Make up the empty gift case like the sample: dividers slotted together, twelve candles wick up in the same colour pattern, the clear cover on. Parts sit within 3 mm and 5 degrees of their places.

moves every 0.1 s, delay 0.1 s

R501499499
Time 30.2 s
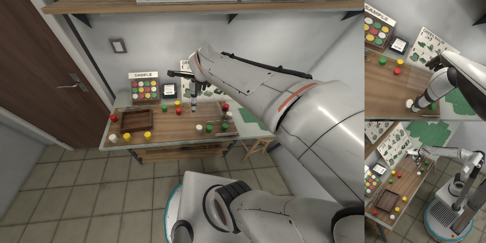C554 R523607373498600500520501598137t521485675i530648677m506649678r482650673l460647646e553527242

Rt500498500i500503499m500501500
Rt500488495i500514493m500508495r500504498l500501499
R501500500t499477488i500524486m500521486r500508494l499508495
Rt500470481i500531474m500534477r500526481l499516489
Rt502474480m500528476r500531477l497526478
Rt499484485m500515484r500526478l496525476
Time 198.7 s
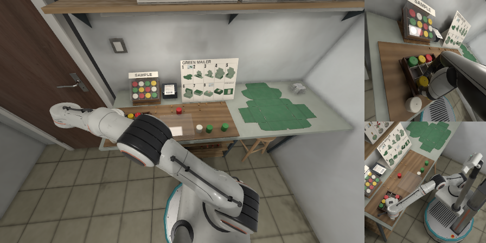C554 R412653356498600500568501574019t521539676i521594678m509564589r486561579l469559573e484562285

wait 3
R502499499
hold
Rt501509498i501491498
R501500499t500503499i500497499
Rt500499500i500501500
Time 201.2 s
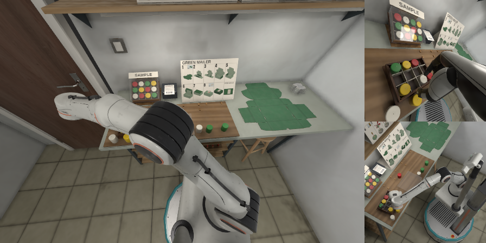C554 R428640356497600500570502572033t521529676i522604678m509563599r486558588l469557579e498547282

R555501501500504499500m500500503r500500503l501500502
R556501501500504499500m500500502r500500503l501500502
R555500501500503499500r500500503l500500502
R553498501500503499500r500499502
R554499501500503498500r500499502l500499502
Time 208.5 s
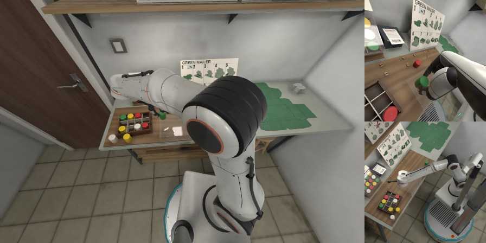C554 R472633370499600502585499553019t521539676i522595677m509564589r485561579l469560572e519536282

R452502505
R454506505
R464515503
R474521502
R488520501
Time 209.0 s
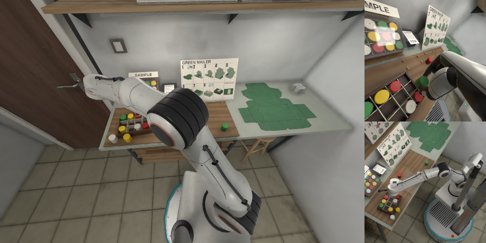C554 R447637373499600502585500553019t521539676i522595677m509564589r485561579l469560572e502548290

R497514500
R501508500
R501503500
hold
R501499499
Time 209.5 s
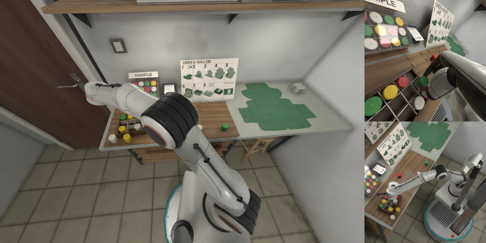C554 R444644374499600502584500554019t521539676i522595677m509564589r485561579l469560572e499551292

hold
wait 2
R501502499
R501507499501500500500
R501512500
R500515500
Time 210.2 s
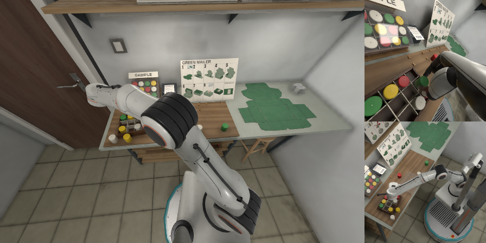C554 R444647374498600503584500554019t521539676i522595677m509564589r485561579l469560572e499551292

R501514499
R501512498
R501506499
R501502499
hold
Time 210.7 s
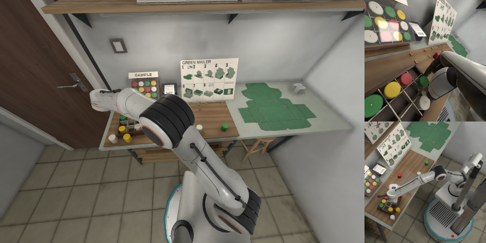C554 R444653374499600503584500554019t521539676i522595677m509564589r485561579l469560572e497553293

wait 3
R501499500
R501499501
hold
R501500500t501508499i501493499
Rt500503500i500497500
Rt500499500i500501500
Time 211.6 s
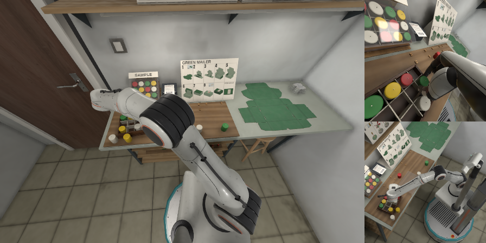C554 R444653374498600503584500554019t521539676i522595677m509564589r485561579l469560572e497553293

Rt500499500
Rt500499500i500503500
Rt500499499
R501499500i500503500
Ri500503500
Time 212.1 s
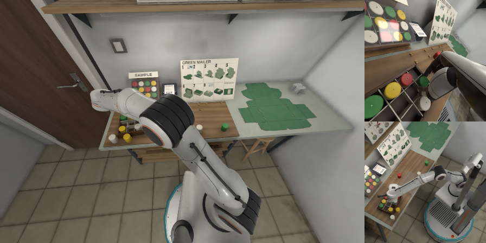C554 R444653374498600503584500554022t521536677i522596677m509564589r485561579l469560572e497553293

Ri500503500
hold
Ri500502500
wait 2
R501489499
R504479500t500494501i499506501m500499502r500499502l500499502
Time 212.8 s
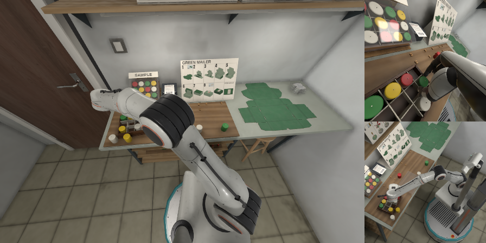C554 R444653374498600503584500554024t521536676i522599677m509564589r485561579l469560572e497554293

R517477506t500493501i499505501m500499508
R533484512i500503501m500499508r500497508l501497507
R544491517m500500509r500498505l502496506
R548495519m499500508r501496506l501498507
R549498519t501499500i500501500m499499507r500499507l500500504
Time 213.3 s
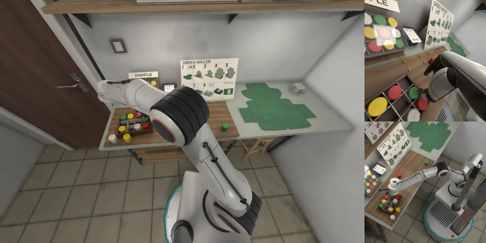C554 R456645379498600503584500554033t521529677i521604678m509562598r486558586l469556578e506547292

R548497518m500500503l500501504
R550498518500500499500m500500502r500501505
R550499518l501500502
R549499518l501499501
R545499518500501499500l501499501
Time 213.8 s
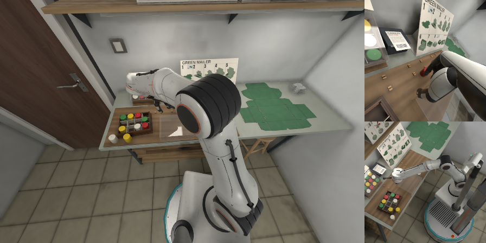C554 R482644389498600502584501554034t521529677i522605678m509562605r486557593l469556584e518540292

R535502514
R525505509
R514503504
R506501502
R502499500
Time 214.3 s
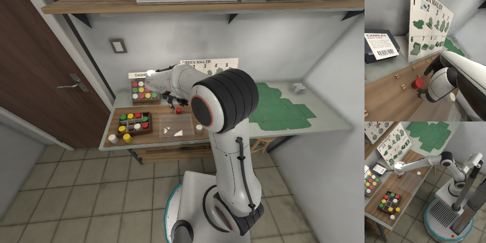C554 R499646396498600501584501554034t522529677i522605678m509562605r486557594l470555584e524539294

R501499499500500500500
hold
hold
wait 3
R501499498
hold
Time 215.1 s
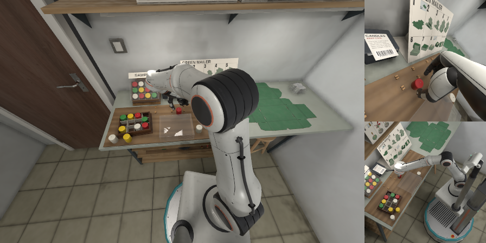C554 R499646396498600501584501554034t522529677i522605678m509562605r486557594l470555584e524539294

hold
hold
R501510500
R501519501
R501522501
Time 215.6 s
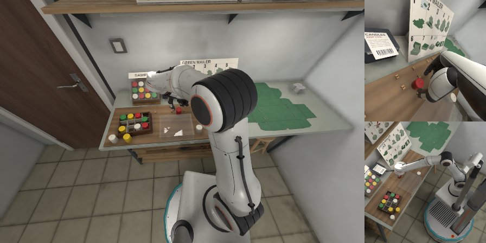C554 R499649396498600501584501554034t522529677i522605678m509562605r486557594l470555584e524539294

R501515501
R501508500
hold
hold
Rt500503500i500497500
Rt500509500i500491500
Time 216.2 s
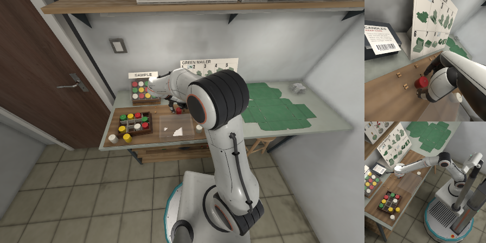C554 R499655397498600501584501554034t522529677i522605678m509562605r486557594l470555584e523541297

Rt500512500i500488500
Rt500511500i500487500
Rt500502499i500496499r500500499
Rt500505498i500494498m500500497r500501497l500501497
Rt501510497i502490497m500500495r500500496l501500496
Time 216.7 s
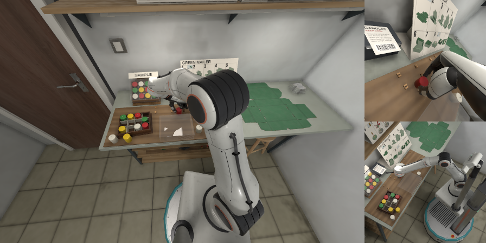C554 R499655397498600501584501554020t522538677i522595679m509562605r486557594l470555584e523541297

Rt501512497i501490497r500500496l501501496
Rt501512498i501489498m500500495r500500496l501501496
Rm500500496r500500496
Rm500500496r500500496l501501497
Ri501489497m500500496r499501496l500501497
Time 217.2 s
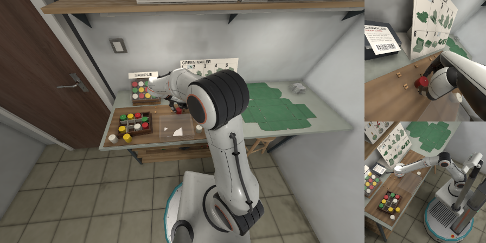C554 R499655396498600501584501554018t522539676i522595678m509562598r486557588l470557579e523541297

Rm500500496r499501496l500501497
R500497499m500500496r499501496l500501497
R500488498m500500496r500501496l500501497
R499476498
R494464496m500501497r500502498l500501498
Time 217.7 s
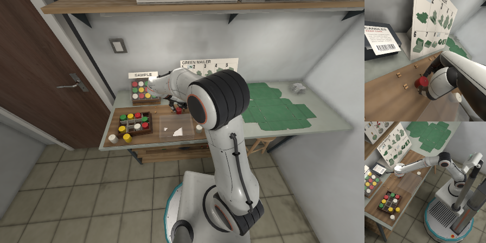C554 R499653396498600501584501554018t522539676i521595678m509562592r486558582l469559574e523541296

R488458493
R476461490
R465470487t500511497m500501500r499502499
R458484484
R455494482
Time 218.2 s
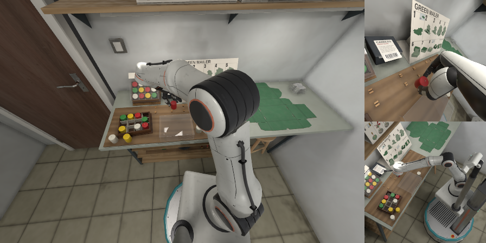C554 R489634393498600502585501553019t522539676i521595678m509563589r486560580l469560572e522538291

R452499481
R453500483
R453500483
R453500483
R453500482
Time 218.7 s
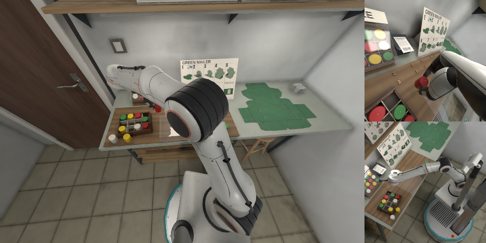C554 R464633384499600502585500553019t521539676i521595678m509564589r485561579l469560572e511543291

R453500482
R452500482
R452501482
R454504482
R457507483
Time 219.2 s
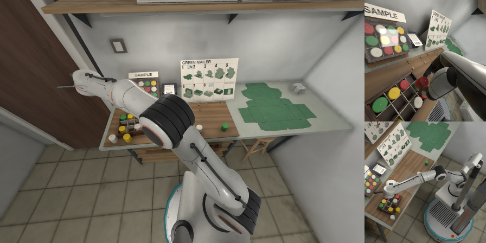C554 R437633375499600502585500553019t521539676i521595678m509564589r485561579l469560572e496555293

R466514488
R477519493
R489519497
R497515499
R501508500
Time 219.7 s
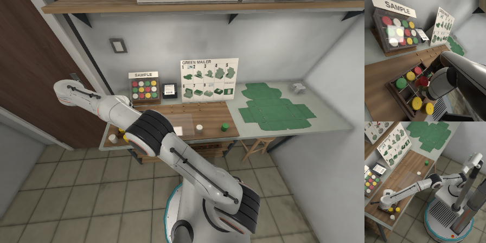C554 R421641369499600501585500553019t521539676i521595678m509564589r485561579l469560572e485568293

R501503500
R501500500
hold
hold
hold
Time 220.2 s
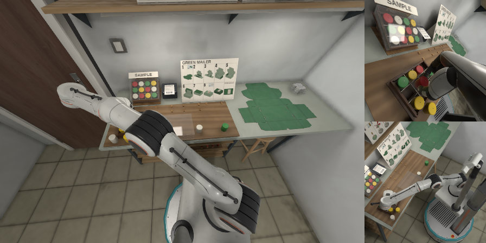C554 R421644369498600501584501554019t521539676i521595678m509564589r485561579l469560572e485568294

R502502500
R503506501500500501500
R503512501
R502515500
R501515499
R501512499
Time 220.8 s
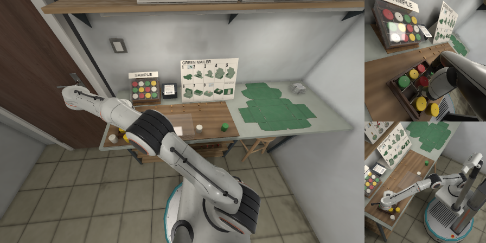C554 R421649370498600501584501554019t521539676i521595678m509564589r485561579l469560572e485568294

R501506499
R501503499
hold
R501499499
hold
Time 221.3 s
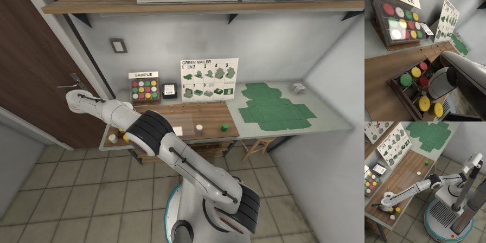C554 R421653370498600501584501554019t521539676i521595678m509564589r485561579l469560572e484569294

hold
Rt500508498i501491498
Rt500503499i500497499
Rt500499500i500501500
Rt500499500i500502500
Rt500498500i500502500
Rt500498500i500502500
Rt500497500i500502500
Ri500502500m500499503r500499502l500499502
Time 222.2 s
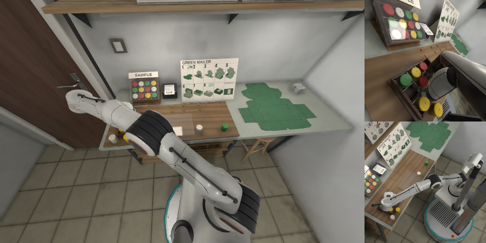C554 R421653370498600501584501554023t521536676i521597678m509564589r485561579l469560572e484569294

Rm500499508r500498506l501498505
Rt500499500m500499508r501495507l502496506
Rm500500509r500498508l501499506
Rm500501505l500499503
Rm500501505r500500506l500500502
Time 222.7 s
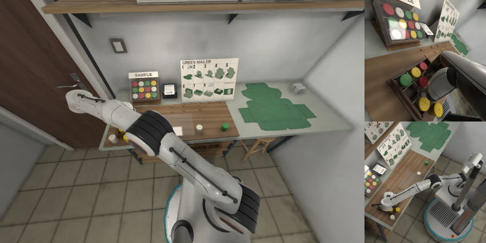C554 R421653370498600501584501554026t521534676i521600678m509562598r486557587l470556578e484569294

R501498499r500500503l500500502
R501488499m499500503r500500503l501500502
R502479496t500496500i500503500r500500502l501500502
R502478480500503500500t500494500i500505500m500499502l501500502
R502484461500505499500i500504500m500499502l500500502
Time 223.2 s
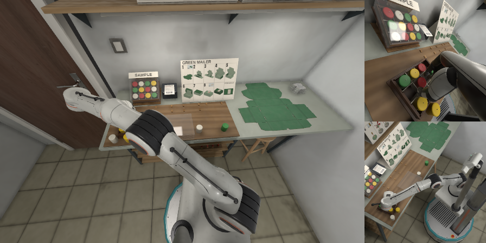C554 R421648369497600501584502554027t521533676i521600678m509563603r486557593l469556582e485567293

R502491450501506499500
R502497449500507499500l500499502
R502503459499506499500t501500501l501499501
R501506471499504499500
R501505483
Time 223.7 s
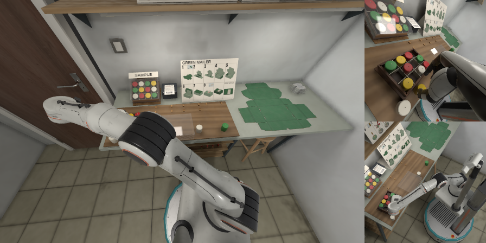C554 R421644347498600503590501545034t521528676i521604678m509562605r486557594l469555584e487558284

R501502493499501500500
R501500498499501500500
hold
hold
hold
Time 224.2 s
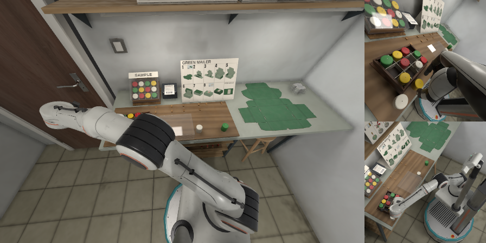C554 R421646343498600502591501542034t521528677i521604678m509562605r486557594l470555584e487558282

hold
hold
R502500500
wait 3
R501510499
R501520499
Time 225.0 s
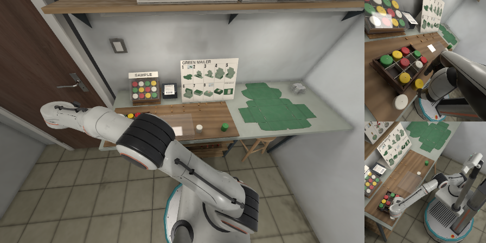C554 R422646343498600502591501542034t521528677i521604678m509562605r486557594l470555584e487558283

R500522499
R500515500
R501508499
hold
hold
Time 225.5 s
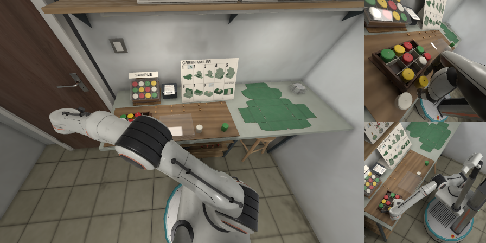C554 R422655343499600502591500542034t521528677i521604678m509562605r486557594l470555584e485561283

Rt500504500i500498500
Rt500509500i500492500
Rt500513500i500488500
Rt500511500i500488500
Rt500503499i500498499
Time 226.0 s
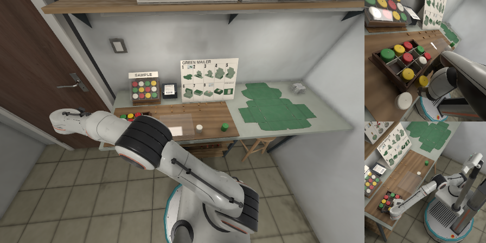C554 R421655342498600502591501542023t522536677i522598678m509562605r486557594l470555584e485561283

Rt500505498i501495498m500500497r500501497l500501498
Rt501510497i502490497m500500495r500500496l501500496
Rt501511497r500500496l501501496
Rt501511498i501489498m500500495r500500496l501501496
Rm500500496r500500496l501501496
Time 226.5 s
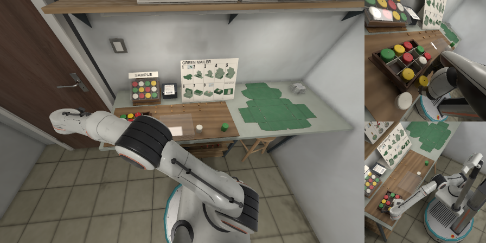C554 R421655342498600502591501542018t522539676i522595678m509562601r486557590l470556581e485561283

Rm500500496r500501496
Rt501511497m500500496r500501496l500501497
Rm500500496r500501496l500501497
R501497500m500500496r499501496l500501497
R501489500m500500496r499501496l500501497
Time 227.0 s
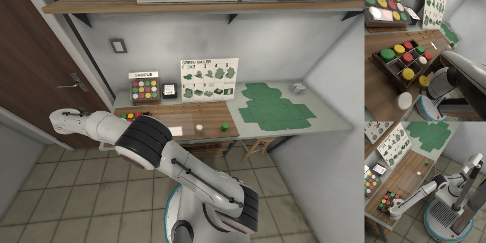C554 R421655342498600502591501542018t522539676i522595678m509562594r486558584l470558576e485561283

R501478501500499500500
R503466505500497500500m500501497r500502498l500501498
R506461512500494500500
R509468522500489500500
R512482530500485500500m500501500r499502499
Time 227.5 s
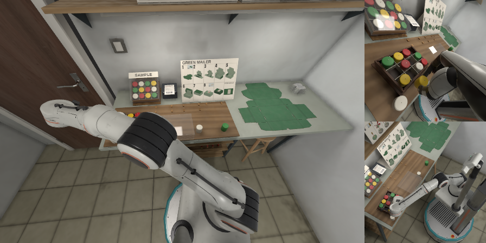C554 R422642345498600502588501547019t522539676i522595678m509563589r486560580l469559572e489556282

R513492533500483500500
R514496534500482500500
R514499533501483500500
R513502532501484501500
R511507526501486501500
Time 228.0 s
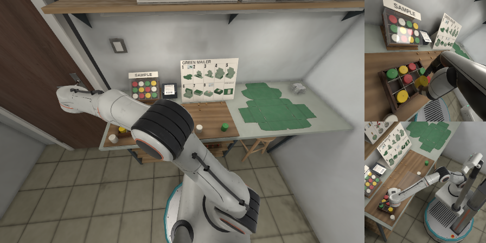C554 R429637362499600500570501571019t522539676i522595678m509564589r485561579l469559572e497549285

R510510519501489501500
R506513510501494500500
R503512503
R501508500
R501503499501500501500
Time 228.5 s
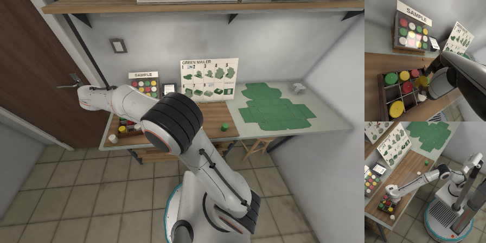C554 R433643371498600499557501582019t522539676i522595678m509564589r485561579l469559572e501548287

hold
hold
hold
hold
R501502499501500500500
R501505499
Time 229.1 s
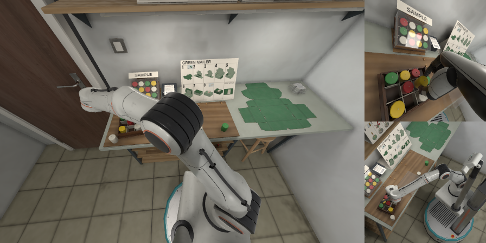C554 R433644371498600500557501582019t522539676i522595678m509564589r485561579l469559572e501547287

R502511500501500501500
R502515500
R502515500
R501511500
R501507499
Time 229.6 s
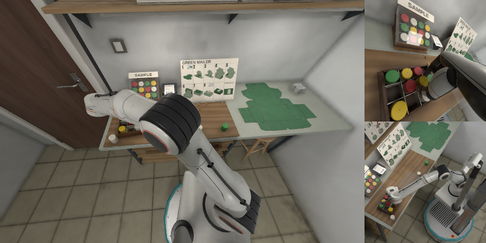C554 R433651371497600501557500582019t522539676i522595678m509564589r485561579l469559572e500548287

R501503499
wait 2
R501499499
R500500499
R500501498
R500501499t501508498i501491498
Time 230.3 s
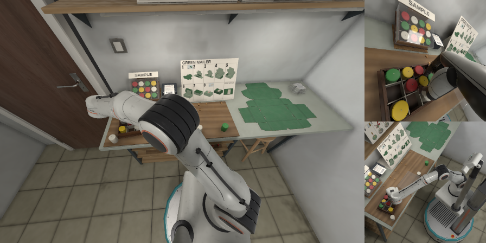C554 R433653371497600502557501582019t522539676i522595678m509564589r485561579l469559572e499549288

Rt500503500i500497500
Rt500499500i500501500
R501500499t500499500i500502500
Rt500499500i500503500
Rt500498500i500503500
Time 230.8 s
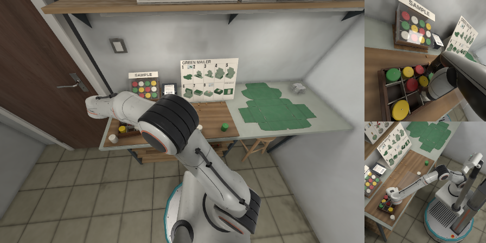C554 R433653371497600502557500582021t521537676i522596678m509564589r485561579l469559572e499549288

Rt500497500i500503500
Ri500503500
Rt500497500i500503501
R501500499t500497500
Rt500497500i500501500
Rt500499500
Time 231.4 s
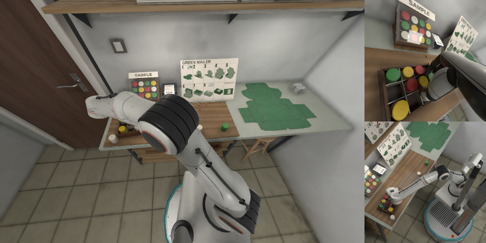C554 R433653371497600502557500582025t521535676i522599678m509564589r485561579l469559572e499549288

Rt500501500
hold
hold
R501490500t500501500
R504479499500499500500
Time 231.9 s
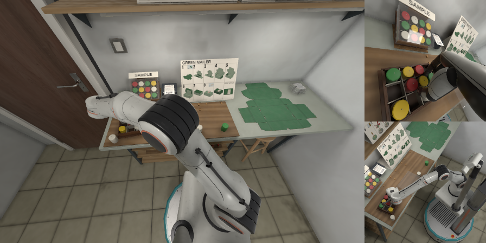C554 R433653371497600502557501582026t522535676i522600678m509564589r485561579l469559572e499549288

R514470498500495500500t500499500i500499500m500499505r500499502l500499502
R527471497500491499500t500495500i500503500m500498510r500497509l501497508
R539479496500487500500t500493500i500504500m500497511r500498506l501498506
R547490494500484500500m500500509r501496506l502497505
R553497493500483500500m500500506r501497505l501499506
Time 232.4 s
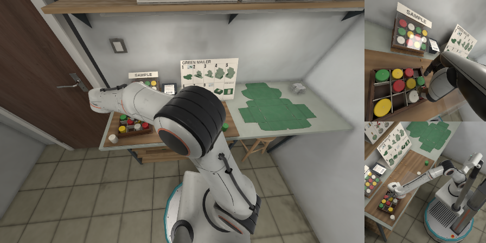C554 R443641370497600501546500589030t522531676i522602678m509561598r486559586l469557578e512539282

R553500494500484500500m500501504
R553500494500484500500
R553499493500483499500r499501502l500500502
R553498492500483499500m500500501
R553498492500483500500r500501502
